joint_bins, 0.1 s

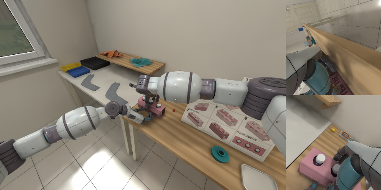R joints 115 20 -99 94 50 -90 107, 789 38 70, -3 1 -100, 87 -48 -3, 67, tips 21 15 153, 30 103 155, 6 103 155. L joints 68 49 -55 106 -82 34 45, 738 67 30, 81 -48 -34, 56 79 24, 42, tips 22 -26 153, 30 -89 155, 5 -90 154. Torso joints 399. Base. Head 9 38. Camera 234 13 583, 78 12 -61, 15 -99 0

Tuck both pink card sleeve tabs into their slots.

128 128 129 127 129 129 127 113 128 127 128 127 129 128 128 128 128 128 128 128 127 128 128 128 91 128 128 128 128 128 128 128 128 128 128 128 128 128 128 128
